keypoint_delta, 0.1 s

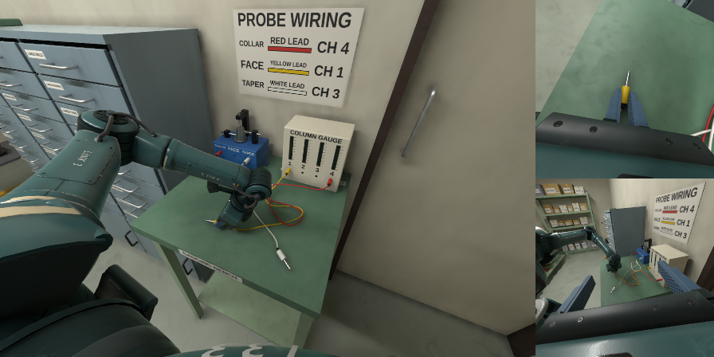R 344 140 186, -79 12 60, 59 -15 80, 110. L -139 477 404, -57 81 15, 26 0 97, 13. Base. Head 30 38. Camera 1313, 0 62 79, 100 0 0

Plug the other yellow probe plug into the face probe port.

R500500500 L501493501497500488503500512 B500500500
